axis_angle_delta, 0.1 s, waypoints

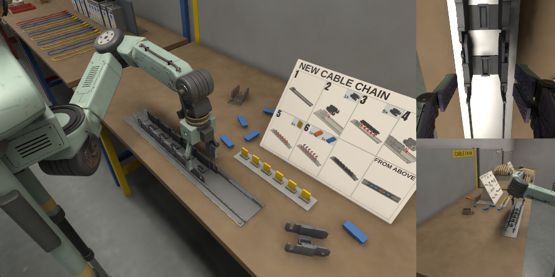R 516 -147 65, 0 0 -100, 100 -4 0, 70. Base. Camera 182 -585 643, 47 57 -67, 75 -67 -4

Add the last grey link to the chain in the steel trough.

position: 0.4 -4.1 1.5; rotation: 0.00 0.00 -1.00 16.7; gripper: 8.0
base: 0.0 0.1 0.0
